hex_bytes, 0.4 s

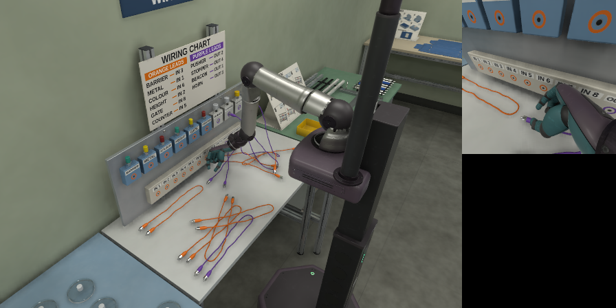R -92 987 1282, -29 82 -49, -87 -1 49, 10, tips 15 29 124, 15 64 125, 6 43 74, -10 40 66, -22 39 60. Base. Camera 1055, 0 58 82, 100 0 0

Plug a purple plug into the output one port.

7EB8038067FA80A817E61800800800800800800800800800800800800800800800800800800
